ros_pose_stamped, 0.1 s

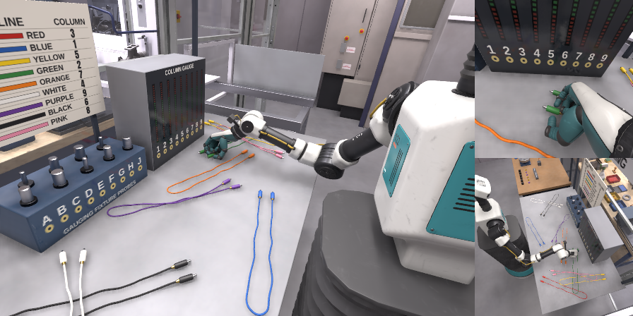R 579 -389 -2, 20 45 -87, 91 -41 0, 10, tips 17 29 106, 17 65 108, 6 44 74, -10 40 66, -21 39 60. Base. Camera 245 474 515, 22 -85 -48, -95 -29 8
pose: {position: {x: 0.5791, y: -0.3888, z: -0.0024}, orientation: {x: -0.812, y: -0.524, z: -0.215, w: 0.141}}
gripper: {position: 0.0102}
thumb: {thumb_x: 0.0172, thumb_y: 0.0289, thumb_z: 0.1064}
index: {index_x: 0.0175, index_y: 0.0647, index_z: 0.1078}
middle: {middle_x: 0.0064, middle_y: 0.0436, middle_z: 0.0744}
ring: {ring_x: -0.0100, ring_y: 0.0402, ring_z: 0.0660}
little: {little_x: -0.0209, little_y: 0.0390, little_z: 0.0596}
base: {forward: 0.0000, left: 0.0000, turn_left: 0.000}

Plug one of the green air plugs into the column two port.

pose: {position: {x: 0.5816, y: -0.3896, z: -0.0066}, orientation: {x: -0.812, y: -0.524, z: -0.215, w: 0.141}}
thumb: {thumb_x: 0.0173, thumb_y: 0.0290, thumb_z: 0.1059}
index: {index_x: 0.0173, index_y: 0.0653, index_z: 0.1076}
middle: {middle_x: 0.0062, middle_y: 0.0439, middle_z: 0.0746}
ring: {ring_x: -0.0101, ring_y: 0.0396, ring_z: 0.0660}
little: {little_x: -0.0214, little_y: 0.0390, little_z: 0.0589}
